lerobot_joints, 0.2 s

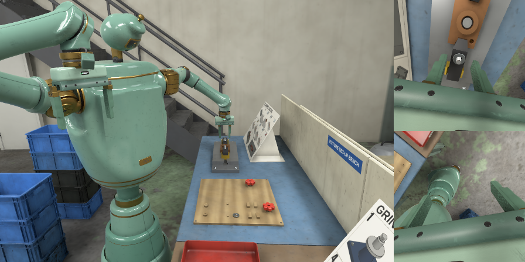R joints 142 65 -106 122 -105 129 -169, 328 -291 451, 0 0 -100, 0 -100 0, 110. L joints 86 125 -120 93 111 -63 -73, 63 669 101, 0 0 -100, -82 -58 0, 45. Torso joints 400. Base. Camera 925 -584 588, -63 73 -28, 76 64 -4
{"right_j1.pos": 141.6, "right_j2.pos": 65.3, "right_j3.pos": -105.6, "right_j4.pos": 122.3, "right_j5.pos": -105.4, "right_j6.pos": 129.2, "right_j7.pos": -168.5, "right_grip.pos": 100, "left_j1.pos": 86.4, "left_j2.pos": 125.2, "left_j3.pos": -119.5, "left_j4.pos": 92.7, "left_j5.pos": 110.7, "left_j6.pos": -62.9, "left_j7.pos": -72.6, "left_grip.pos": 41, "t1.pos": 399.6, "forward.pos": 0.0, "left.pos": 0.0, "turn_left.pos": 0.0}

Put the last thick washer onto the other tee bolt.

{"right_j1.pos": 141.5, "right_j2.pos": 65.2, "right_j3.pos": -105.6, "right_j4.pos": 122.2, "right_j5.pos": -105.4, "right_j6.pos": 129.1, "right_j7.pos": -168.5, "right_grip.pos": 100, "left_j1.pos": 81.7, "left_j2.pos": 126.5, "left_j3.pos": -114.2, "left_j4.pos": 98.7, "left_j5.pos": 110.5, "left_j6.pos": -64.4, "left_j7.pos": -65.0, "left_grip.pos": 41, "t1.pos": 399.9, "forward.pos": 0.2, "left.pos": -0.1, "turn_left.pos": 0.0}
